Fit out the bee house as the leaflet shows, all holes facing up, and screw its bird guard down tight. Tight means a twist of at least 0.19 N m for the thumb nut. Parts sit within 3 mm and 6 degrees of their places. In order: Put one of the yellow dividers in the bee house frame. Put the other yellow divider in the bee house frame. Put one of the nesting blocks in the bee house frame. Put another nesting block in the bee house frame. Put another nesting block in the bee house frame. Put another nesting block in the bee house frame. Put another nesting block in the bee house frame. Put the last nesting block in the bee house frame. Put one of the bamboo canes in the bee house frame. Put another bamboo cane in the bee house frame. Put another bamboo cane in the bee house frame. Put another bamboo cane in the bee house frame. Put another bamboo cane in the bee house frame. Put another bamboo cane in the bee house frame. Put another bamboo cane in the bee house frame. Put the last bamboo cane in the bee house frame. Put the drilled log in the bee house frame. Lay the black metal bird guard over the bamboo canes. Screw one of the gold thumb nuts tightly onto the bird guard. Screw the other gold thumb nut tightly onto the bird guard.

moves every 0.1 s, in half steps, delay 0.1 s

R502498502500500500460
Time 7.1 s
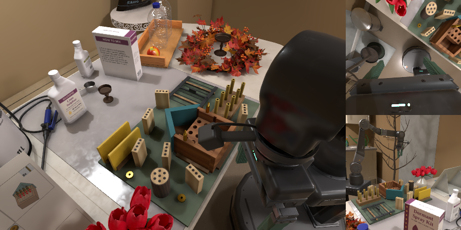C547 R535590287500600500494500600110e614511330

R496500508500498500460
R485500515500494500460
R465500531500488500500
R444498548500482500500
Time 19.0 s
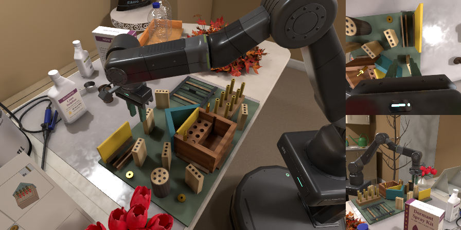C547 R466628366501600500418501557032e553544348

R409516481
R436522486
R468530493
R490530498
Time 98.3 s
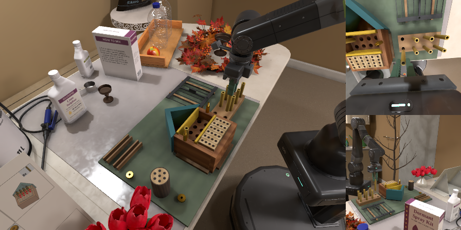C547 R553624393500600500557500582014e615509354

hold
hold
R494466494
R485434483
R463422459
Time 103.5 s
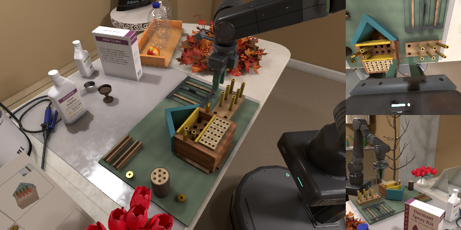C547 R544618399500600499557501582030e610511356

R549548576
R532562547
R513566520
R504558504
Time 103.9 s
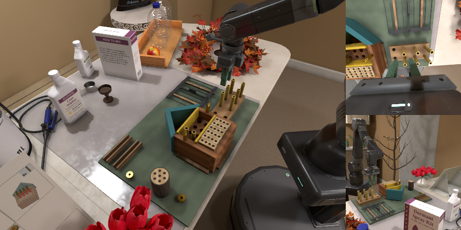C547 R551628410500600499557500582030e607512361

R500540500
R500522498
hold
hold
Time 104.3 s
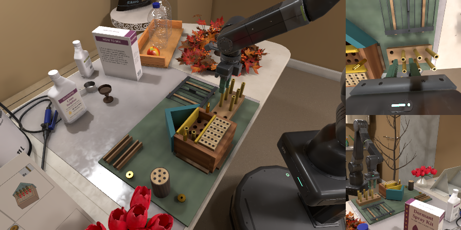C547 R551636410501600500557500582030e601514364

hold
hold
R502512500
R502524500
R500530498
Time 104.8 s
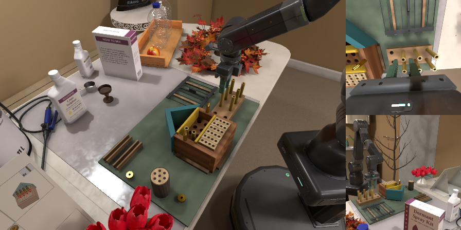C547 R551636410500600500557500582030e601514365

R500526496
R502516498
hold
hold
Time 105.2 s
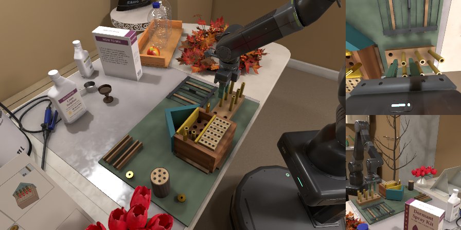C547 R551642410500600500557500582030e597516367

R502498498500500500478
hold
hold
hold
hold
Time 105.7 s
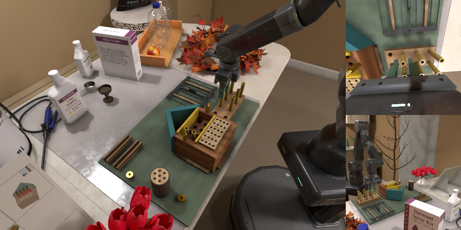C547 R551642410500600500557500582016e597516367

hold
R500498498
R500488500
R502474500
R502454500
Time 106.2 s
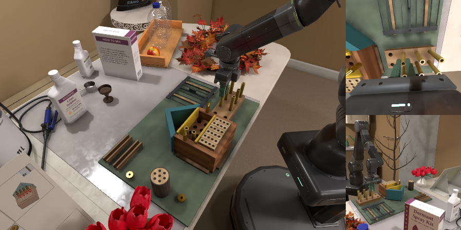C547 R551641410501600500557500582014e598516366

R500436498
R500432498
R500438498
R500464498
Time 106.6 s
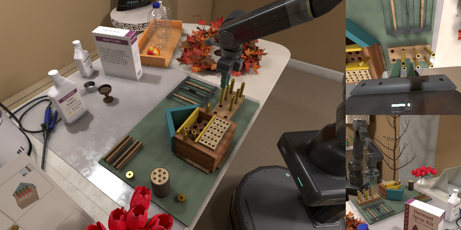C547 R551627410500600500557500582014e607512361

R502488498
hold
hold
R498466496
